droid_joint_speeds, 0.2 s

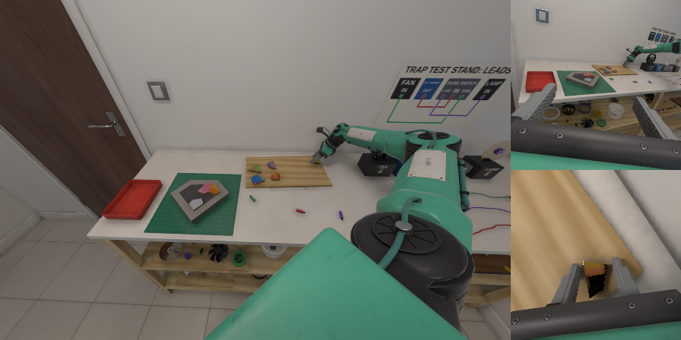R joints 67 84 -88 59 -54 56 -67, 521 -771 880, 40 22 -89, 48 -88 0, 45. L joints -12 34 51 125 127 -87 136, 364 391 1134, 43 -90 -7, -90 -43 1, 110. Torso joints 655. Base. Head -37 41. Camera 120 -53 1454, 60 -46 -66, -61 -79 0

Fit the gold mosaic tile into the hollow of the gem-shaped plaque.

[-0.01, -0.01, 0.00, -0.03, 0.02, 0.01, -0.02, 0.82, 0.00, 0.00, 0.00, 0.00, 0.00, 0.00, 0.00, 0.00, 0.000, 0.000, 0.000, 0.00, 0.00, 0.00]
